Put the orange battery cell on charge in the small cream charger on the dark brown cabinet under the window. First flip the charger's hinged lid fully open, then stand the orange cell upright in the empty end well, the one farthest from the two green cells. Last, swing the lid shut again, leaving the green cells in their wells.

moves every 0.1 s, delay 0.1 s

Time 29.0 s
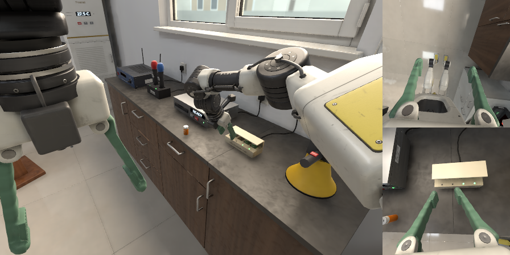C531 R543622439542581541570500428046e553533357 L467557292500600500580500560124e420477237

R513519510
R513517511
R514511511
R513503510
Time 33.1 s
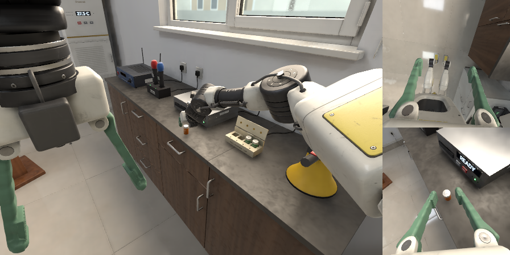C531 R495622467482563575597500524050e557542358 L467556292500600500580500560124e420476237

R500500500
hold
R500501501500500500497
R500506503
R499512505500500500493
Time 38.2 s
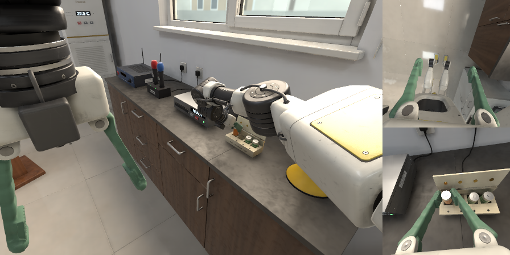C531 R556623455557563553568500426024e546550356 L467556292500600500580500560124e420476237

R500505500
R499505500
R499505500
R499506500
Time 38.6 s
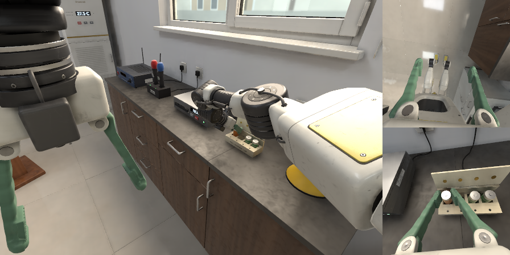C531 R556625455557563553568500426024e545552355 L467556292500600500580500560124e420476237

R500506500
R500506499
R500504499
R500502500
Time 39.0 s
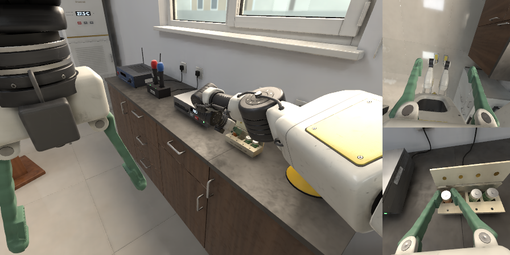C531 R556628455557563553568500426024e545553355 L467556292500600500580500560124e420476237

hold
hold
R500501500500500500514
hold
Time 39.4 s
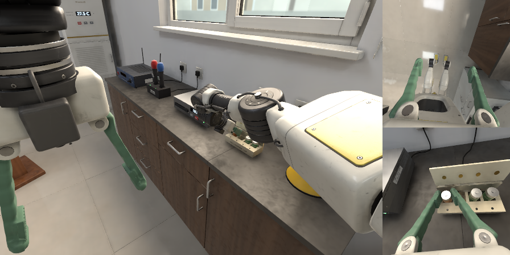C531 R556628455557563553568500426024e544554355 L467556292500600500580500560124e420476237

hold
hold
R500498500
R500488500
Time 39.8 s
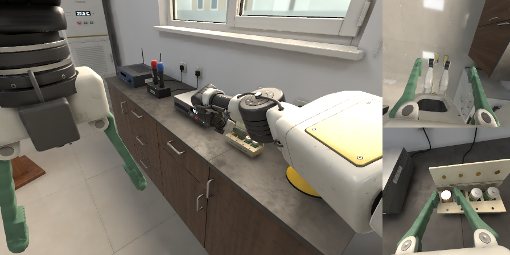C531 R556628455557563553568500426038e545553355 L467556292500600500580500560124e420476237

R500477500499500501500
R502466500495500505500
R504461500492500508500
R505471501493500507500
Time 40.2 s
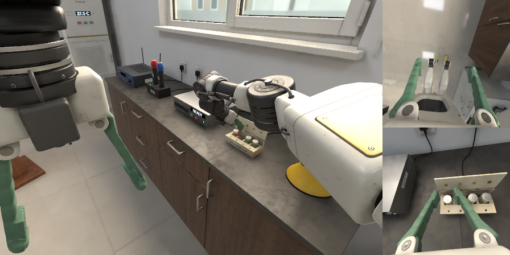C531 R557615455553570549568500427038e549543357 L467556292500600500580500560124e420476237

R504485501496499504500
R503492501497500503500
R504493502497500503500
R503491502497500503500
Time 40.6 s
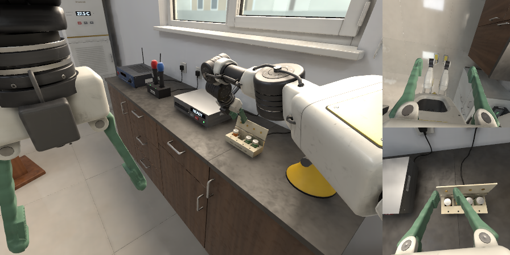C531 R558610456548575545568500427038e550539356 L467556292500600500580500560124e420476237

R501486505498500504500
R499484507499499504500
R503491502498500503500
R509500500497500501500e494497498
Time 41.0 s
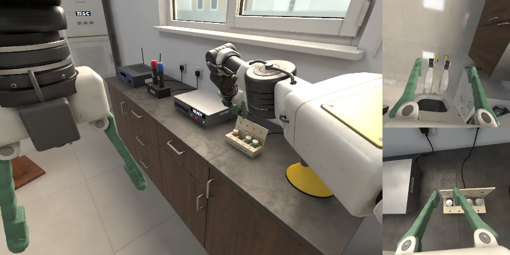C531 R559604458544579543569502427038e545538356 L467556292500600500580500560124e420476237

R513503504
R517505506498501500500
R516504508498501501500
R514500509
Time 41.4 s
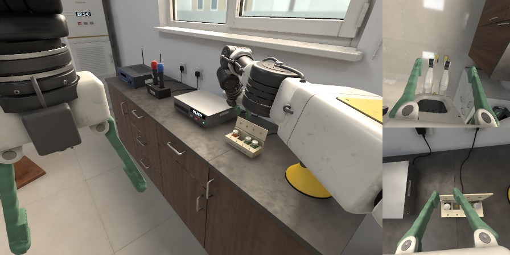C531 R565606460543581540568500427038e546537356 L467557292500600500580500560124e420477237

R513501509e518503504
R509509507e518511504
R503520504e516518503
R494517497e515517502
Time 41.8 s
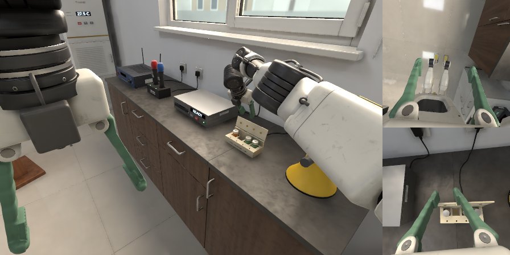C531 R569610462543581540568500427038e553541357 L467556292500600500580500560124e420476237

R485509490500500500500e516514502
R480505485
R480507483
R482512485
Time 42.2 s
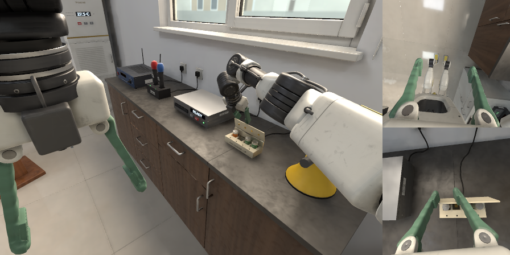C531 R561614456543581541568500427038e559547358 L467557292500600500580500560124e420477238

R485515489
R490516492
R493513495
R496511497
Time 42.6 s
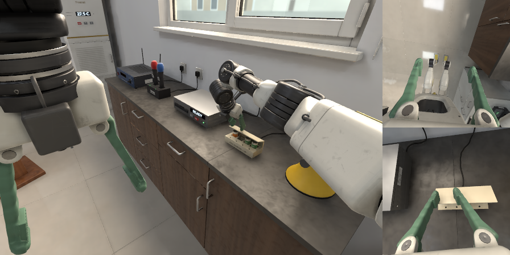C531 R556620453543581540568500427038e559551357 L467557292500600500580500560124e420477237

R498509499
R499505499
hold
R500502500
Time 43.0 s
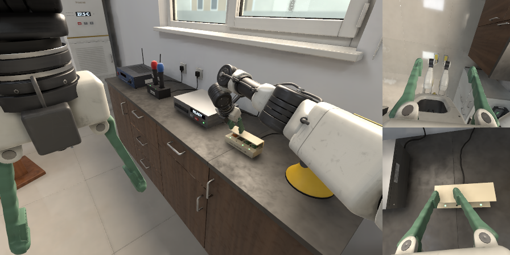C531 R556622452543581540568500427038e559552358 L467557292500600500580500560124e420477238

hold
R500501500500500500505
R497492498
R495483496500500500526
R495482496
R496489496
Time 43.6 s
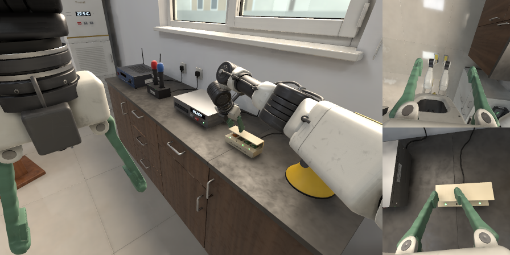C531 R554618451543581540568500427057e559550357 L467557292500600500580500560124e420477237

R496494497
R496495498
R496494497
R496494496
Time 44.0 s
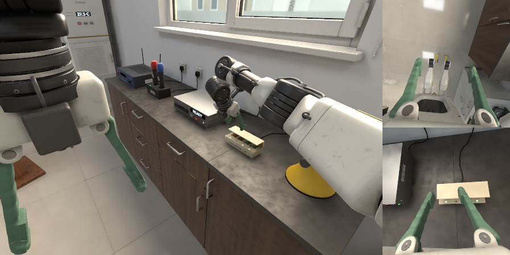C531 R553615450543581540568500427064e558549358 L467557292500600500580500560124e420477237

R495494497
R492495498500499500500e498504500
R492495498e501513500
R498495497e503517499
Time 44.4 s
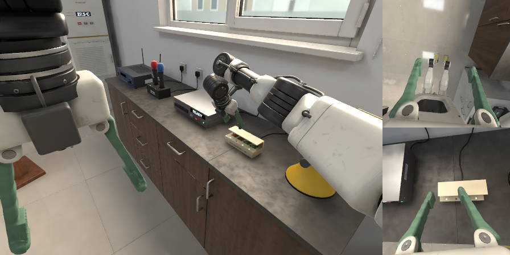C531 R550612449542581541569501428064e558550358 L467556292500600500580500560124e420477237

R499494497e502516498
R497494497e500516498
R496494497e498515497
R497494496500501500519e496517497
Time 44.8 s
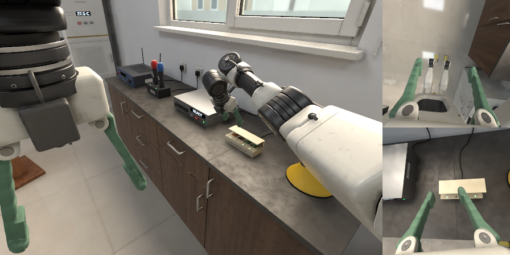C531 R548609447542581541569501428064e558557357 L467556292500600500580500560124e420476237

R495491495
R492489493
R490487492
R490488492
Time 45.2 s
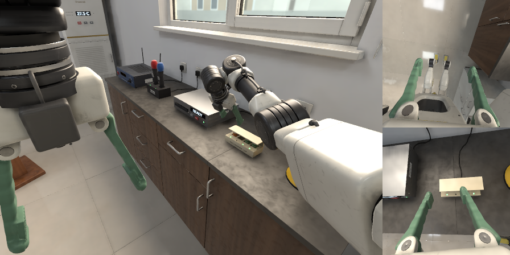C531 R546604445542581540568501427083e553564355 L467556292500600500580500560124e420476237

R493490494500501498507e489515494
R496493496e499525492
R496495496e507533490
R495496496e507527492
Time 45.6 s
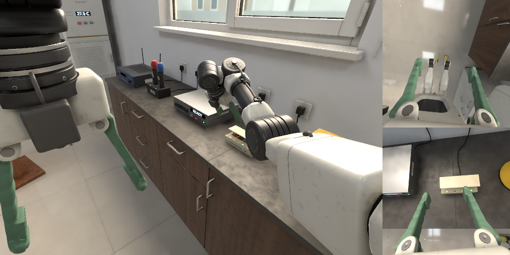C531 R543601443543581540568500426090e551570353 L467556292500600500580500560124e420476237

R495496497501499500500
R496496498
R498497498
R499499499500500500500
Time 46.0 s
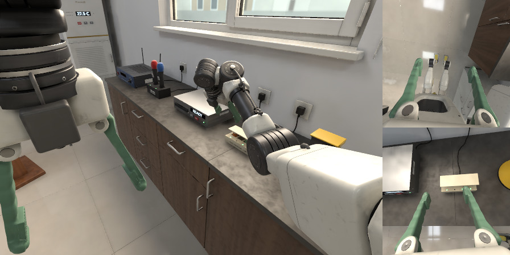C531 R541599441543581540568500427090e552577350 L467556292500600500580500560124e420476237

hold
hold
hold
hold
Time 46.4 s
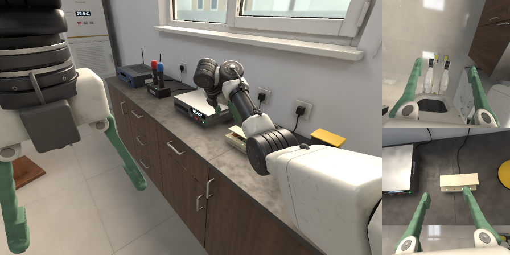C531 R541598441543581540568500427090e552577350 L467556292500600500580500560124e420476237

hold
hold
hold
hold
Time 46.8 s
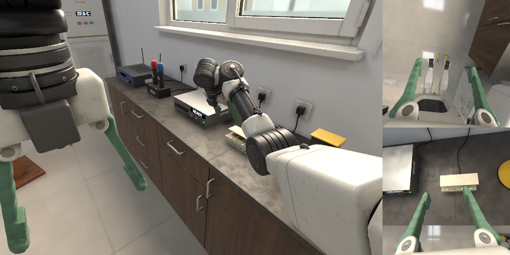C531 R541598441543581540568500427090e552577350 L467556292500600500580500560124e420476237

hold
hold
hold
hold
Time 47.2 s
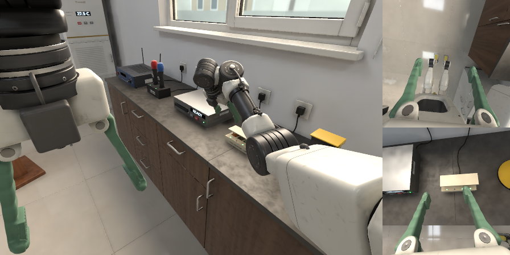C531 R541598441543581540568500427090e552577350 L467556292500600500580500560124e420476237

done
